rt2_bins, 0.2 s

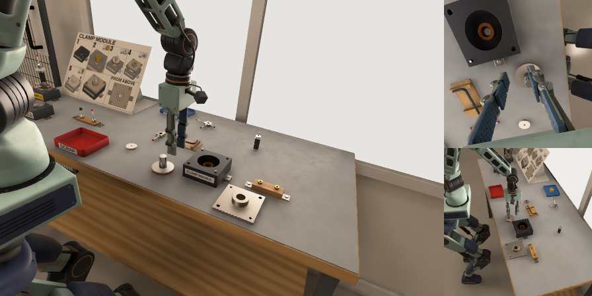R 386 -117 93, 0 0 -100, -99 -16 0, 37. Base. Camera -116 -554 468, 76 43 -49, 54 -83 11

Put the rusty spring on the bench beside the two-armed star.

0 148 99 127 128 128 128 187 128 128 128
